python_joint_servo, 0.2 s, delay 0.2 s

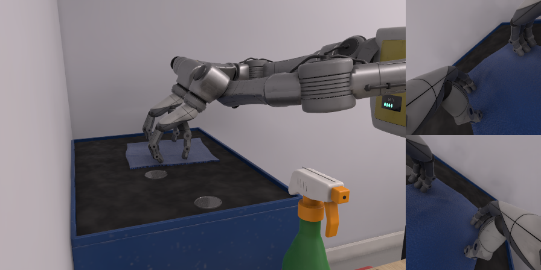R joints 38 72 -28 90 -118 66 -152, 663 -435 21, 0 0 -100, 99 -11 0, 52, tips 13 17 134, 25 85 135, 7 84 136, -11 85 131. L joints 89 -1 -81 65 50 -75 85, 680 -259 21, 0 0 -100, -99 11 0, 51, tips 13 -17 134, 25 -85 136, 6 -85 135, -11 -86 131. Torso joints 738. Camera 912 672 330, -32 -91 -26, -94 33 -2
right.servo_j([0.663, 1.257, -0.483, 1.578, -2.063, 1.146, -2.648])
right.gripper.move(0.052)
right.move_thumb(0.013, 0.017, 0.134)
right.move_index(0.025, 0.085, 0.135)
right.move_middle(0.007, 0.084, 0.136)
right.move_ring(-0.011, 0.085, 0.131)
left.servo_j([1.552, -0.017, -1.409, 1.138, 0.868, -1.308, 1.477])
left.gripper.move(0.051)
left.move_thumb(0.013, -0.017, 0.134)
left.move_index(0.025, -0.085, 0.136)
left.move_middle(0.006, -0.085, 0.135)
left.move_ring(-0.011, -0.086, 0.131)
torso.move(0.738)

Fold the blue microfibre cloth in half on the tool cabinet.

right.servo_j([0.658, 1.250, -0.488, 1.573, -2.070, 1.135, -2.647])
right.move_middle(0.006, 0.085, 0.135)
right.move_ring(-0.011, 0.086, 0.131)
left.servo_j([1.543, -0.025, -1.415, 1.125, 0.861, -1.299, 1.476])
left.move_index(0.025, -0.084, 0.136)
left.move_middle(0.006, -0.084, 0.135)
